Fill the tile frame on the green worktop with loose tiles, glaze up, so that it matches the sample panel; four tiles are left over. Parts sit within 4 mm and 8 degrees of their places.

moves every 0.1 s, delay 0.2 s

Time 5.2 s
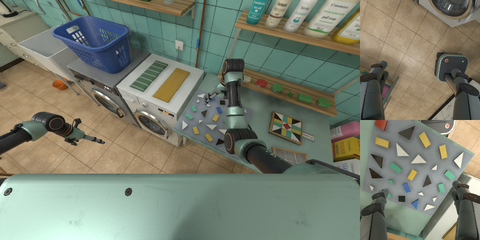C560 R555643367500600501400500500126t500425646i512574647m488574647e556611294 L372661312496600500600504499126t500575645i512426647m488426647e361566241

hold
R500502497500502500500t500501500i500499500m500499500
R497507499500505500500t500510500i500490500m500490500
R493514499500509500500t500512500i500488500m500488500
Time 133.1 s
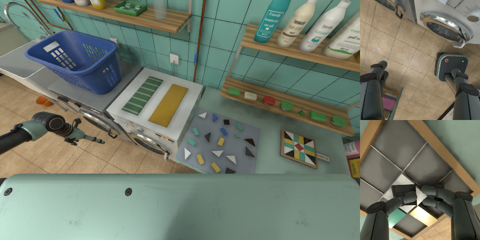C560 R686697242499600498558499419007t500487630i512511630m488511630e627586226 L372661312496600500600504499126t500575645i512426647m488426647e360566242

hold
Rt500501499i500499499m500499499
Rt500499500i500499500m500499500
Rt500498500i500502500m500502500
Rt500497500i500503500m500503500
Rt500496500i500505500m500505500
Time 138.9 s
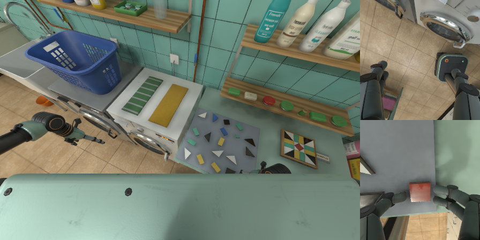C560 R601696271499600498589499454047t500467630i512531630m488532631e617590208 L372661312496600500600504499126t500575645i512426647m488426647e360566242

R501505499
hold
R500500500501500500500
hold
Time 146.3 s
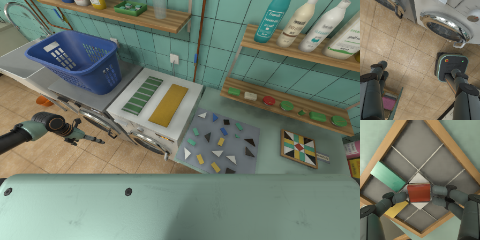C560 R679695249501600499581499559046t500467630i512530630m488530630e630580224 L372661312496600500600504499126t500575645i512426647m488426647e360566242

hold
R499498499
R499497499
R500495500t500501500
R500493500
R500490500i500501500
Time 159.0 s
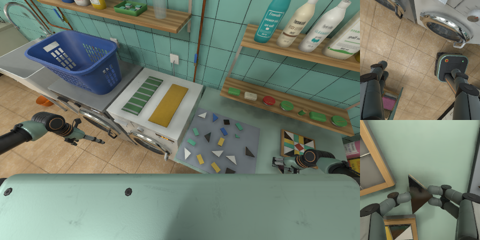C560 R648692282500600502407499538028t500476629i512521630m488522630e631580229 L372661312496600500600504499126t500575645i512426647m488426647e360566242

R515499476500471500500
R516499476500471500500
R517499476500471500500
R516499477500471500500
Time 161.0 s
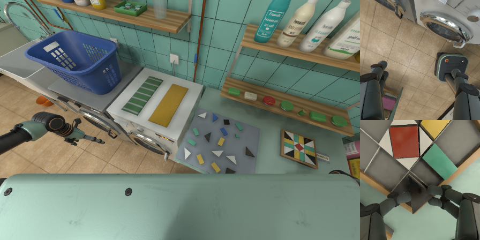C560 R665695260498600501418499442028t500476629i512521630m488522630e632574226 L372661312496600500600504499126t500575645i512426647m488426647e360566242

hold
R500499499
hold
hold
R501499499
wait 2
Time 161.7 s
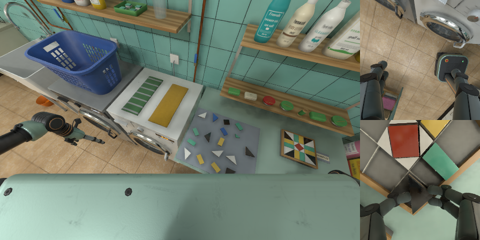C560 R665695260498600501419499442028t500476629i512521630m488522630e632575226 L372661312496600500600504499126t500575645i512426647m488426647e360566242

hold
hold
R499500500
hold
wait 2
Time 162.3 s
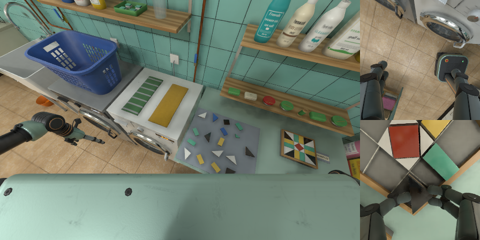C560 R666696260498600501419499442028t500476629i512521630m488522630e632575226 L372661312496600500600504499126t500575645i512426647m488426647e360566242

Rt500501500i500499500m500499500
Rt500500501i500499500m500499500
Rt500498500i500502500m500502500
Rt500497500i500503500m500503500
Rt500496500i500505500m500505500
Rt500497500i500505500
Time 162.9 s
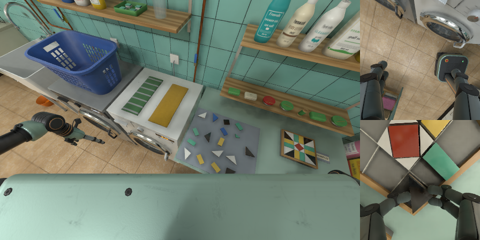C560 R666696260498600501418499442030t500475630i512522630m488522630e632575226 L372661312496600500600504499126t500575645i512426647m488426647e360566242

Rm500503500
Rm500502500
hold
hold
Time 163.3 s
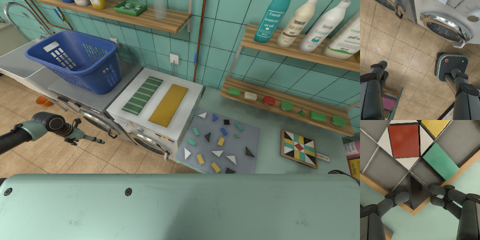C560 R666696260498600501419499442038t500471629i512527630m488527630e632575226 L372661312496600500600504499126t500575645i512426647m488426647e360566242

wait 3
R499497499
R499495499
R500493499
R501491500
R500489499
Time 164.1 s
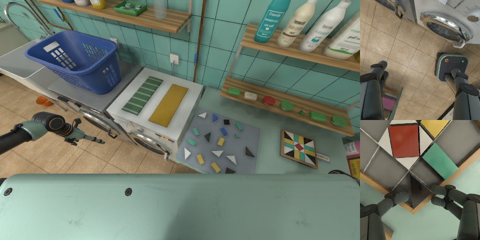C560 R665695260498600501419499442039t500471629i512528630m488528630e632573226 L372661312496600500600504499126t500575645i512426647m488426647e360566242

R500490499
R500492499
R500495500
hold
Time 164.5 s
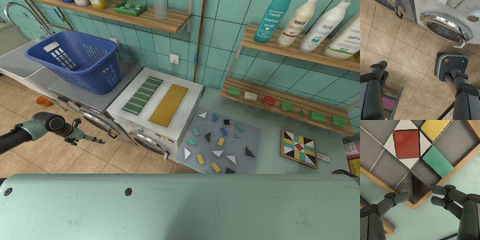C560 R665691260499600501419499442039t500471629i512528630m488528630e635566230 L372661312496600500600504499126t500575645i512426647m488426647e360566242

hold
hold
R498498503500504500500t500503500i500499500m500499500
R496497508500508500500t500505499i500498499m500497499
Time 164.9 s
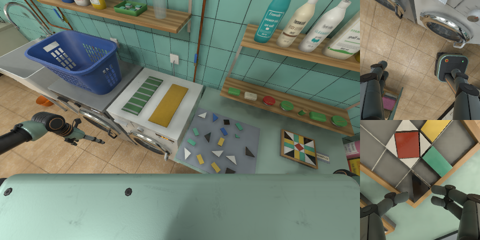C560 R665690260498600501419499442039t500471629i512528630m488528630e636564232 L372661312496600500600504499126t500575645i512426647m488426647e360566242

R492497517500516500500t500502500i500499500m500499500
R488498524500523500500t500502499i500498499m500498499
R485498529500530500500t500498501i500499501m500500501
R484498532500533500500
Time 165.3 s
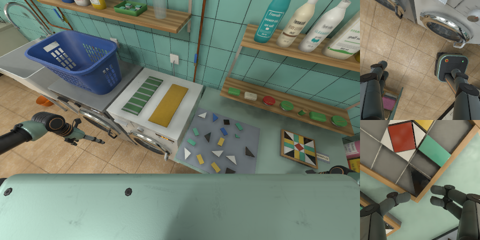C560 R663689265499600501410499456035t500474629i512527630m488526630e636564233 L372661312496600500600504499126t500575645i512426647m488426647e360566242

R483499534500534500500i500500501
R481500535500535500500t500499500
R481500534500535500500
R482499533501534499500
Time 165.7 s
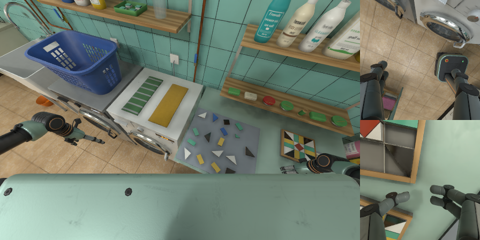C560 R655689278499600501400499500036t500473630i512526631m488526631e634571232 L372661312496600500600504499126t500575645i512426647m488426647e360566242

R482499534501534499500
R482499534500535500500
R482499533500535500500
R481499531500535500500
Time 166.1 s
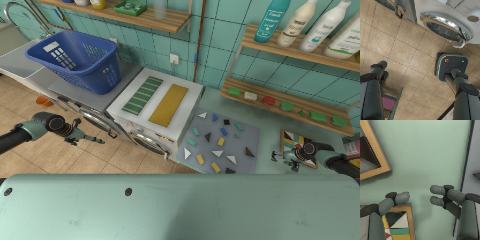C560 R647689293501600502412500547036t500473630i512526631m488526631e630583232 L372661312496600500600504499126t500575645i512426647m488426647e360566242

R480499532501535500500
R479500532501534500500
R479501533500535500500
R478501533500535500500
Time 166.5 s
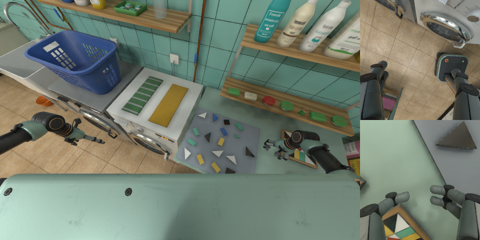C560 R638689307501600502444499583036t500473630i512526631m488526631e623596237 L372661312496600500600504499126t500575645i512426647m488426647e360566242

R478499533500535500500
R478499532500534500500
R478499531500534500500
R478499531500534499500
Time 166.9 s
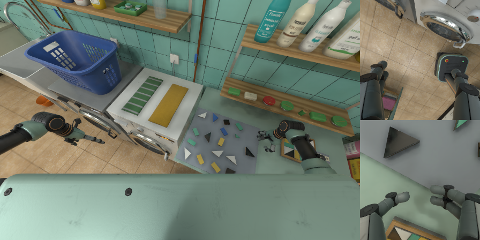C560 R629689322501600501490500600036t500473630i512526631m488526631e614607247 L372661312496600500600504499126t500575645i512426647m488426647e360566242

R478500531500534499500
R478501530501534500500
R477501530501535500500
R476501529500534500500
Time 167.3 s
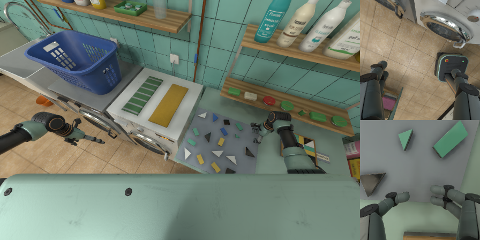C560 R620690336502600499537500593036t500473630i512526631m488526631e605613258 L372661312496600500600504499126t500575645i512426647m488426647e360566242

R475502530500535500500
R477503529500534500500
R479504526500531499500
R482505521500526499500
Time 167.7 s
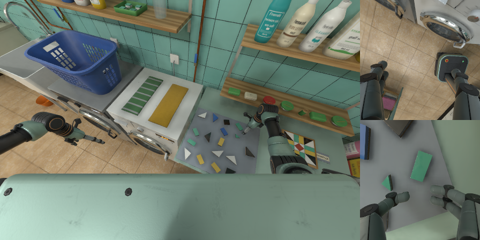C560 R611691349501600499577500564036t500473630i512526631m488526631e595616270 L372661312496600500600504499126t500575645i512426647m488426647e360566242

R489505512501516500500
R496504505501507500500
R500503500
hold
